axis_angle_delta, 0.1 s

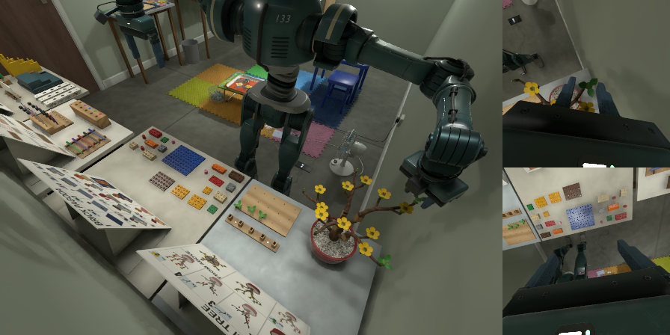R 408 -266 455, 0 0 -100, 0 -100 0, 110. L 353 594 315, -29 19 -94, 56 83 0, 39. Base. Camera 839 421 779, -54 -36 -76, -56 83 1

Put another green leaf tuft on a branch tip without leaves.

left position: -0.1 0.1 0.0; rotation: 0.33 -0.62 -0.71 0.7
base: 0.0 0.0 0.0
